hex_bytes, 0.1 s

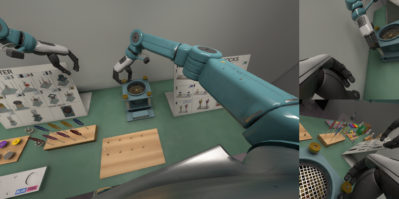R -142 383 424, -4 100 -1, -93 -4 -36, 29, tips 15 24 124, 21 68 126, 4 68 125. L -358 284 385, 0 100 0, -57 0 -82, 19, tips 15 -30 125, 21 -64 126, 4 -64 125. Base. Head -19 53. Camera 537, 0 80 60, 100 0 0

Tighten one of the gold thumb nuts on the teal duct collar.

800807801808800800B57800800800800800800800800800800800800800800800CBF800800800800800800800800800800800800800800
